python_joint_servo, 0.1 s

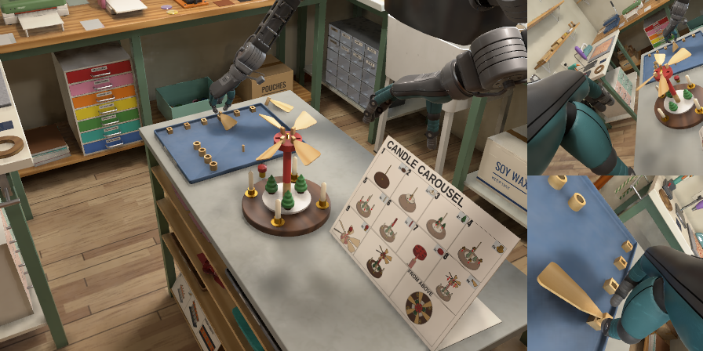R joints -18 69 -28 87 -1 -21 62, 371 -578 52, 0 -29 -96, 100 0 0, 9, tips 15 30 124, 15 64 125, 6 44 74, -10 40 66. L joints 43 103 -48 120 137 -53 -62, 400 344 460, 7 -16 -98, -40 90 -18, 96, tips 15 12 123, 21 -106 124, 4 -106 125, -13 -107 122. Torso joints 686. Base. Camera 1013 968 956, -38 -72 -58, -88 47 -1
right.servo_j([-0.319, 1.212, -0.484, 1.519, -0.014, -0.365, 1.075])
right.gripper.move(0.009)
right.move_thumb(0.015, 0.030, 0.124)
right.move_index(0.015, 0.064, 0.125)
right.move_middle(0.006, 0.044, 0.074)
right.move_ring(-0.010, 0.040, 0.066)
left.servo_j([0.751, 1.794, -0.833, 2.099, 2.391, -0.920, -1.089])
left.gripper.move(0.096)
left.move_thumb(0.015, 0.012, 0.123)
left.move_index(0.021, -0.106, 0.124)
left.move_middle(0.004, -0.106, 0.125)
left.move_ring(-0.013, -0.107, 0.122)
torso.move(0.686)
base.move(0.000, 0.000, 0.000)

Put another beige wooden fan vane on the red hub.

right.servo_j([-0.285, 1.168, -0.503, 1.458, -0.023, -0.337, 1.047])
right.gripper.move(0.005)
right.move_thumb(0.015, 0.034, 0.124)
right.move_index(0.016, 0.059, 0.125)
right.move_ring(-0.010, 0.041, 0.066)
